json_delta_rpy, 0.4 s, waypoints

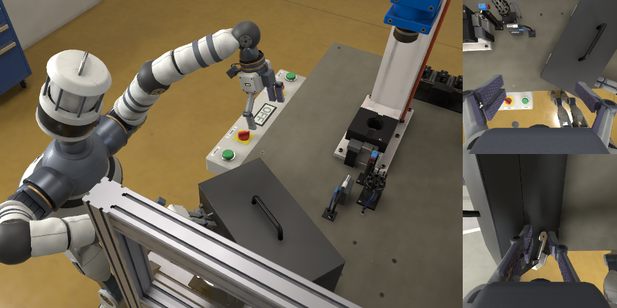R 425 38 118, 36 62 -69, -35 -60 -72, 29. L 467 299 351, 29 -1 -96, -4 -100 0, 120. Camera 826 -497 1138, -34 58 -74, 86 50 0

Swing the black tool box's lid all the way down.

{"right": {"position": {"x": 0.4, "y": 0.3, "z": -3.8}, "rotation": {"roll": -0.1, "pitch": 0.0, "yaw": 0.0}, "grip": 0.25}, "left": {"position": {"x": 0.0, "y": 0.3, "z": -0.3}, "rotation": {"roll": 0.0, "pitch": 0.2, "yaw": 0.0}}}
